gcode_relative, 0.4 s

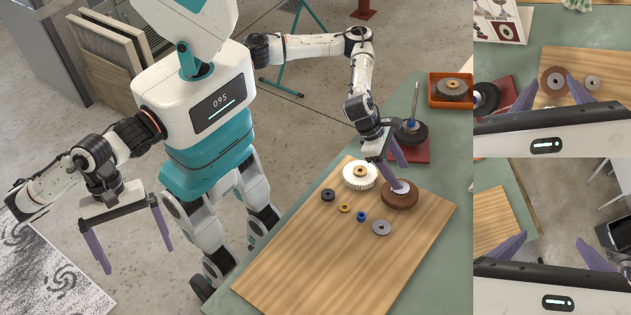R 368 -443 339, 31 -14 -94, -42 -91 0, 128. L 569 267 110, 46 18 -87, 34 -94 -1, 73. Camera 982 -548 1166, -57 39 -72, 68 72 -15

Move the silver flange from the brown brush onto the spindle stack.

T2 G91 G1 X7.8 Y-6.1 Z-28.2 A-0.2 B0.1 C0.1 S73.5
